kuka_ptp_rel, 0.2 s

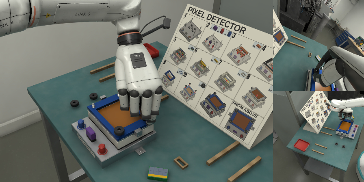R joints 3 16 89 -70 117 85, 542 -147 93, 0 0 -100, -57 -82 0, 10, tips 21 43 176, 22 87 178, 9 62 105, -14 57 94, -30 56 84. Torso joints 355. Base. Camera 68 -517 611, 61 52 -59, 64 -77 -2

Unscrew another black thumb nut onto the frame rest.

PTP_REL {A1 -0.06, A2 -0.29, A3 0.28, A4 0.05, A5 -0.30, A6 -0.22}
GRIP(0.0)
SET_thumb({thumb_x 2.0, thumb_y 12.0, thumb_z -3.7})
SET_index({index_x 2.2, index_y -10.9, index_z -4.3})
SET_middle({middle_x 0.0, middle_y 0.0, middle_z -3.0})
SET_ring({ring_x 0.1, ring_y -0.2, ring_z -3.4})
SET_little({little_x 1.0, little_y 1.0, little_z -3.2})
